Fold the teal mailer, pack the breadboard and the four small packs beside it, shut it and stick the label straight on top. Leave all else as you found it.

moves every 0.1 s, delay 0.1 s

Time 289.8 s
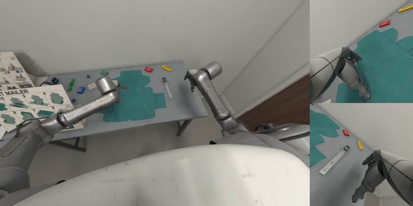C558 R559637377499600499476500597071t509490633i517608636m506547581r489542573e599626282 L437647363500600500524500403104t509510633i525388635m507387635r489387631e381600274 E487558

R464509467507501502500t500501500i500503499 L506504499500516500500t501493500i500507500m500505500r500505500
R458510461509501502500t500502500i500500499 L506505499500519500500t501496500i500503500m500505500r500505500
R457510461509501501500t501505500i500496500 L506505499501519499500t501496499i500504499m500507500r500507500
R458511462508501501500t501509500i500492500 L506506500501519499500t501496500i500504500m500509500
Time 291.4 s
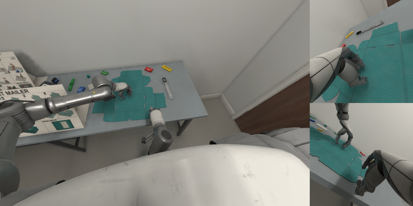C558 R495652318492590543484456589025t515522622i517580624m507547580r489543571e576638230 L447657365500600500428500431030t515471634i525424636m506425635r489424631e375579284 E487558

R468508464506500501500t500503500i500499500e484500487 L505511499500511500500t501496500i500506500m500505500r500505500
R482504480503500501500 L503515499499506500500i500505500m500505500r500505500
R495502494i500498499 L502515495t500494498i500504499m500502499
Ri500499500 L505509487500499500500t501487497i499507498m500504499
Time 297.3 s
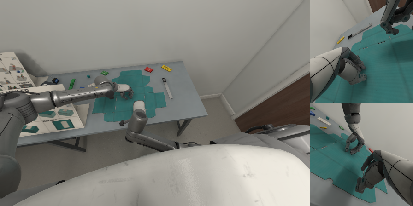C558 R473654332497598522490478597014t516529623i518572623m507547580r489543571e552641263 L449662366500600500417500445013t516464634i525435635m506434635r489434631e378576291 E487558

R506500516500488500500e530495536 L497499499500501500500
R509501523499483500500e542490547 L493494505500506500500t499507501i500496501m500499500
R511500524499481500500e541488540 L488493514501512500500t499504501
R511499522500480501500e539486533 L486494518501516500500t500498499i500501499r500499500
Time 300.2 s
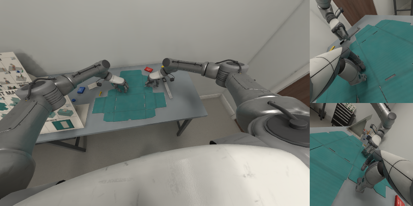C558 R494657388479598498403479490014t516529623i518572623m507547580r489543571e585579339 L435662381500600499401500489016t516465634i525433635m506433635r489433631e397576305 E487558

R498501501
R498501501500499500500
hold
hold
R500514500
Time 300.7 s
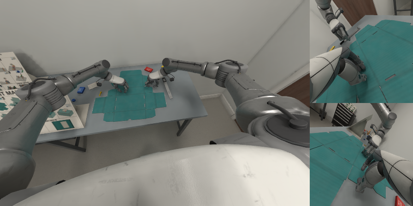C558 R493657388479598497403479489014t516529623i518572623m507547580r489543571e584579339 L435662381500600499401500489016t516465634i525433635m506433635r489433631e397576305 E487558

R500527500 Lt499504501
R499525500
R497513501
R494505501
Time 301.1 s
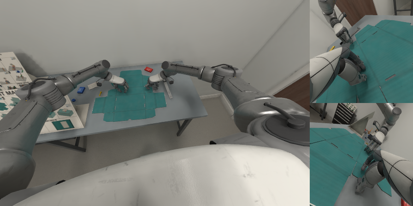C558 R493665387479598497403479489014t516529623i518572623m507547580r489543571e581585337 L435662381500600499401500489016t516465634i525434635m506433635r489433631e397576305 E487558

R491503499e492499503 Li500497501
R490502499500501502500t500499500
R491501500499501504500
R494499500499500509500
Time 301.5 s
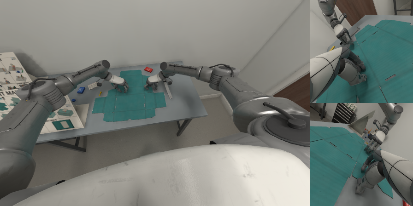C558 R491665388479598498403479490017t516526622i518572623m507547580r489543571e579584338 L435662382500600499401500489016t516466634i525434635m506433635r489433631e397576305 E487558

R497497500499499512500t501505500
R498496500499500509500t502508500 Lt499504502
R496494500t502509499 Li500496502
R495492500t502511499 Lt499504502
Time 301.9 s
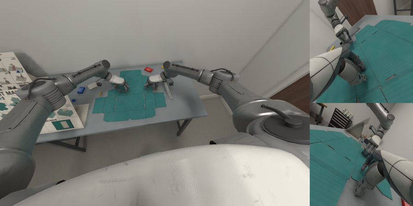C558 R490664387467594496406467491021t515522623i518572623m507547580r489543571e580589335 L435662381500600499401500489016t516466634i525434635m506433635r489433631e397576305 E487558

R493490500500499500500t502512498
R491488500500499497500t503513498 Li501495501
R489487499500499494500t503514497 Lt499504501
R485486498500500492500t503515497 Li501494501
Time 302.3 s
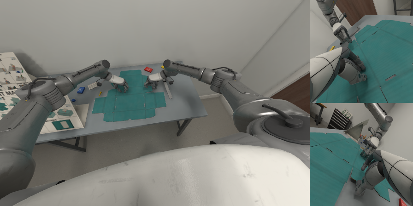C558 R489660388469595496406468491021t515523623i518572623m507547580r489543571e581586336 L435662382499600499401499489016t516465635i524435636m506433635r489433631e396576305 E487558

R482485497501500492500t503516496e492476513
R478485497501499495500t503517496e488479512 Lt499505500
R475487496500499498500t503517497e486488509 L499514498
R474493495 Li501494501
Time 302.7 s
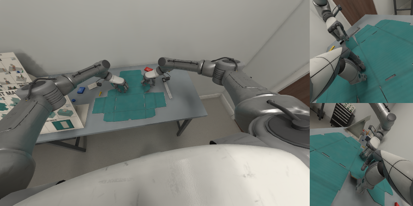C558 R485653388479598498403479490016t516528621i518572623m507547580r489543571e579577342 L434662382499600499401499489016t516465635i525434635m506433635r489433631e397576305 E487558

R474500495
R474504495499500500500t500499503
R474507495t499494504i500499500 Lt499500500i500499500
R477511496500500503500t498490504i500497500 Lt500495499i500503500m500502500
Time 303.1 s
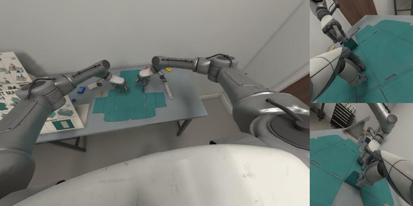C558 R475650386479598497403479490000t519543618i518572623m507547580r489543571e573575343 L435662381500600499401500489016t516465634i525433635m506432635r489433631e397576305 E487558

R479512497500500506500t499496502i500499500 Lt501490497i499506498m500503499
R482514498499500509500t499498501i500496500 Lt501488497i499507498m500503499
R484516499499500510500t500498501i501495500 Lt501489497
R486521499500501509500 Lt500491498i500503500
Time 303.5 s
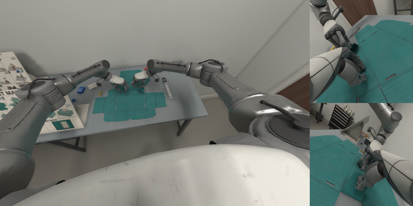C558 R466655384472596496405472490008t517535622i518570624m507547580r489543571e567583341 L435662381500600500401500489011t516463633i524437634m506435634r489433631e397576305 E487558

R489523499500501506500t500500501i500498500e479522490 Lt500493498
R494516499500500503500t500506499i500496498m500500499r500500499e484512494 Lt500494499i500499500
R499504500t501509498i501493497m500500498r500500498e494502499 Lt500495499
R506488500500500497500t500505499i500496498r500500499 Lt500496500i500498501m500499501
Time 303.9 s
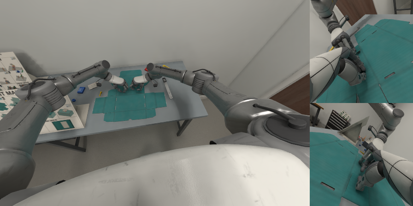C558 R461663384463593495408463490005t517536622i519566623m507547580r489543571e561591337 L435663381500600500401500489007t517461632i524441633m506436634r489433631e397576304 E487558

R511472502501500492500t499498501i499502501m500500501r500500501 Lt500496500
R517468502501500489500t498490501i498509502 Lt500497500
R520472501501500489500t499495501i499504502 L503508497t500497500i500498501
R523471503501500493500t499495501i499504501 L502490497t500498500i501497501
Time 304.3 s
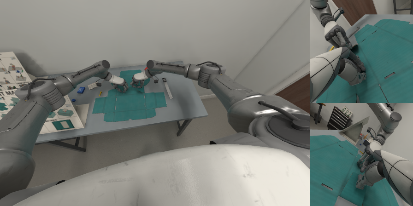C558 R466654384472596497404472490004t517536622i518566623m507547580r489543571e567581342 L435663381499600500401499489007t517461632i524440633m506436634r489433631e397576304 E487558

R524471503500500496500t499495500i499504500e520474506 L502472498t499499500i501496501
R517480500e512483503 L501471499t499506502i501495501m500498501
L501485496
Ri500501500
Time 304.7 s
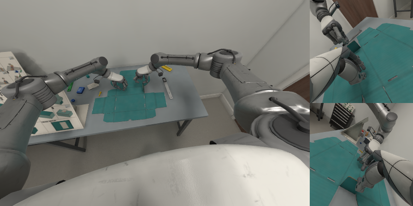C558 R475644384479598498403479490013t516530622i518572624m507547580r489543571e576570343 L435655380500600500401500489010t517461633i525436635m506434635r489433631e392571301 E487558

hold
hold
hold
R501499498
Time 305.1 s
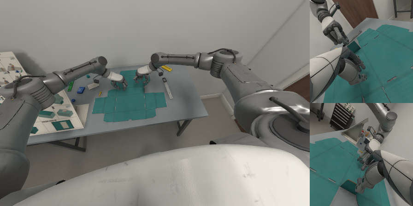C558 R475644384480598497403479490015t516529622i518573624m507547580r489543571e576570343 L435655380500600500401500489016t516465634i525434635m506433635r489433631e392571301 E487558

R502498497 L501499497
hold
hold
hold
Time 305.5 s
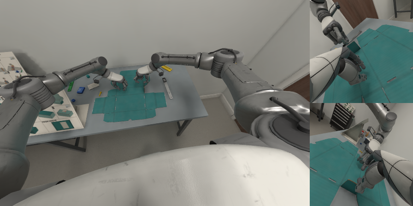C558 R475643384480598497403479490015t516529622i518573624m507547580r489543571e577569343 L436655380500600500401500489016t516465634i525434635m506433635r489433631e391571301 E487558

R517496493501507501500 L510479500t499503500i500496500m500497500r500497500
R534492487503515502500 L522460501t500502500i500498500m500498500r500499500e499479507
R543489483503518504500 L533462501t499504500i500496500m500496500r500496500e505479510
R541489481502516504500e549489482 L540477501t500501500i500500501m500499500r500499500e515489512
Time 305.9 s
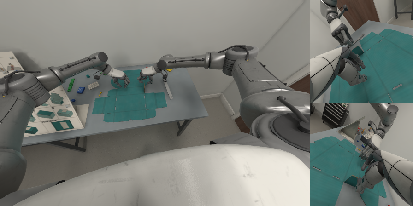C558 R484641381478598503402478503015t516529622i518573624m507547580r489543571e587565341 L442644380500600500401500489020t516468634i525431635m506431635r489431631e390566302 E487558

R534492478502515504500e551527467 L545489503t499503500i500497500m500497500r500496500e524498515
R528494474502516504500 L548495505t499505500i500495500m500495500r500495500e529501516
R524497466503518504500 L552499504t500502500i500497500m500498500r500498500e533502517
R517498456503518504500 L555498504t499504500i500496500m500496500r500497500e536503515
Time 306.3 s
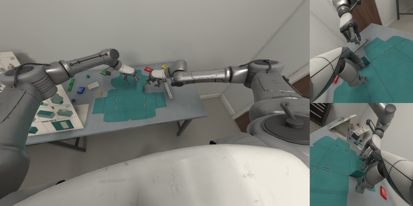C558 R497637372475596511407473525015t516529622i518573624m507547580r489543571e608571328 L461640382500600499401500489029t515472634i525427635m506426635r489426631e397563307 E487558

R511500449503518504500 L547505502501499500500t500502500i500498500m500498500e535506514
R509500446504519504500 L532516501t500503500i500498500m500497500r500497500
R507501445504519504500 L515528500m500499500
R507501445503519503500 L505535499
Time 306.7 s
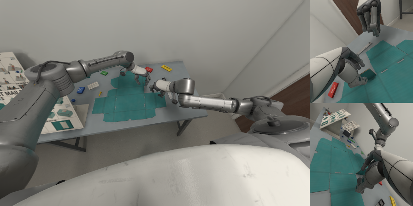C558 R502637352473594522418466547015t516529622i518573624m507547580r489543571e618598303 L478645384500600499401500488035t514475634i525424635m506424635r489423631e409565313 E487558

R504503447503519503500 L500530499t501496500i500504500m500504500r500504500
R501505450503519503500 L499515498t501494499i500503500m500501500r500505500
R494509455503519503500t500499500i500501500 Lt501486497i499507498m500503499r500506500
R485514460503520502500e453541428 Lt500498500i500502500m500502500r500501500
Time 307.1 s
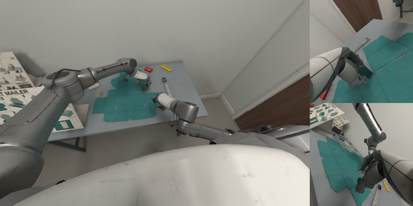C558 R504638331475591532436459565015t516529622i518573624m507547580r489543571e613620272 L479655384500600500401500488028t515470634i525427635m506425635r489427631e415573313 E487558

R478519465503520502500t500498500i500502500 Lt500499501i500504500m500506500r500503500
R473521468503519502500 Li500502501m500508501r500505500
R472522470503519503500t500498500i500502500 L499500499t500498500i500504500m500505500
R471522470502519503500e447508446 Lt501496500i500504500m500505500r500505500
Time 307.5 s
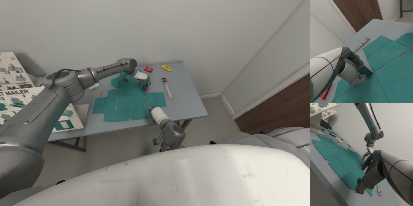C558 R495645317481589542458454578018t516527622i518575624m507547580r489543571e593635241 L479655385500600500401500488019t516467634i525432635m506433636r489432631e415573313 E487558

R472522470502519503500t499498500i499502500e454504462 Li500505500m500506500r500505500
R472522471503518503500e458501470 Lt501497500i500505500r500505500
R478517478503514502500 L502499494t501496500i500505500m500506500r500505500
R489508488 L505498482500498500500i500505500m500506500r500505500
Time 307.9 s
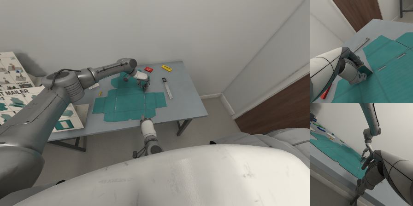C558 R483654306490586550482449584021t515525622i517577624m507547580r489543571e572637222 L479655385500600500401500488008t516463634i525438635m506439636r489438632e416573313 E487558

L507498473t501496500i500505500r500506500e477493494
L508499470500498500500t501496500i500505500m500503499e478493494
L508499470500497499500t500494498i499503498m500503498r500504500e480492495
R501499499500500501500 L508499469t502481492i498509495m500506496r500504498
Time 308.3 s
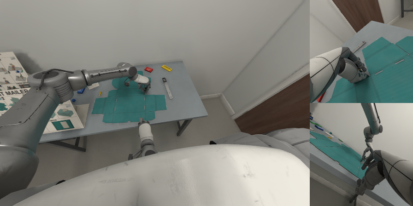C558 R482655304491586551485449584021t515525622i517577624m507547580r489543571e568636219 L482655374500600500401500485001t517461635i525444636m506443636r489442632e407570311 E487558

R500499499 L506499475499498500500t504469485i497514492m499509495r500507497
L503499487t504467484i497514493m499510495r500508497
Lt501484494i498507497m500505498r500503499
L501499499500500499500t499505502i501498501m501500500r500497501
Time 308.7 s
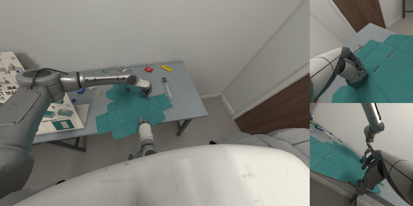C558 R482655304490586551486448584021t515525622i517577624m507547580r489543571e569636219 L484655366500600500402500483000t518454632i521448633m506443636r488448631e402568310 E487558

Lt499507502r500494502
Li501498500m500500499
Lt499504500i501497500m500499499r500497501
Lm500498500r500497500
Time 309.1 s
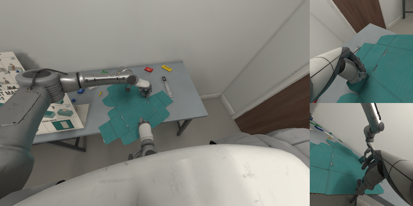C558 R482655304490586551486448584021t515525622i517577624m507547580r489543571e569636219 L484655366501600500402501483000t517460634i524445633m507443635r489442632e401568309 E487558

Lt500503500i500497500m500497500r500496500
Li500495501m500495500r500496499
Lt499503501i500493502m500494500r500493499
Lt499505500i501490501m500492500r500492499
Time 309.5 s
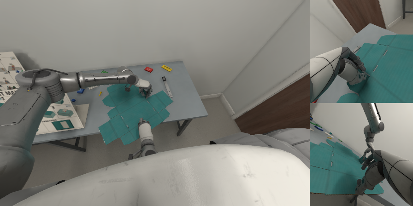C558 R482655304490586551486449585021t515525622i517577624m507547580r489543571e569636219 L484655366501600500402501483007t516463634i524440634m507438635r488438632e401568309 E487558

Li501492501m500494500
hold
Lt500501500
hold
Lt499504500i500496500m500496500r500496500
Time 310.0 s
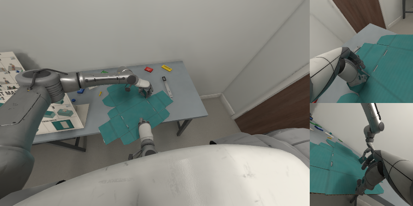C558 R482655304490586551486449585021t515525622i517577624m507547580r489543571e569636219 L484655366501600500402501483020t516468634i525431635m507431635r488431631e401568309 E487558

Lt499505500i500494500m500494500r500494500
hold
hold
hold
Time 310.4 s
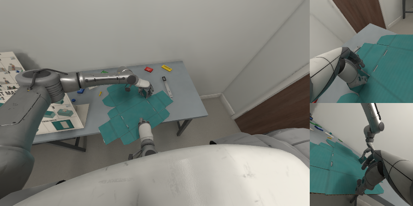C558 R482655304490586551486449585021t515525622i517577624m507547580r489543571e569636219 L484655366501600500402501483031t515472634i525425635m507425635r488425631e401568309 E487558

hold
L500488499i500501500m500501500r500501500
L500468499
L493461495m499500500r500502500
L482471486t500495500i499502500m500501500e476478492
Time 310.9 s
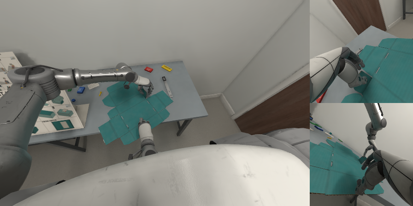C558 R482655304490586551486449585021t515525622i517577624m507547580r489543571e569636219 L484646366501600500402501483030t515473634i525426635m507426635r488425631e400564309 E487558

L472484478t500500501i500501500e470484486
L466495473t500501500m500500501r500502500e466490480
L466503473499497500500t500493498i500505499m500503499r500503500
L471509477499493500500t500498500i500501500m500501500r500501500
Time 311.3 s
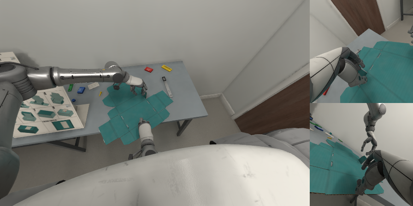C558 R482655304490586551486448584021t515525622i517577624m507547580r489543571e569636219 L471641357501600500402501482028t515472634i525428635m507427636r488428631e387557304 E487558

L477514482500488501500t500497500i500503500m500504500r500503500
L482518485500484501500t500498500m500501500
L484520487500483500500t501487497i499508498m500504499r500503500
L485521488500482499500t500500501i500501500m500502500
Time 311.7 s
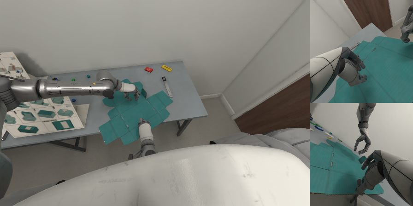C558 R482655304490586551486449585021t515525622i517577624m507547580r489543571e569636219 L462648350500600500407500464019t516466634i525432635m507430635r488431631e377559295 E487558

L486520488500482500500t499503501m500500501r500502500
L485520489500482500500t500497499i500502500m500502500r500502500
L489516491500486500500t500500501i500500501m500501500r500501500
Lt500499500i500499500
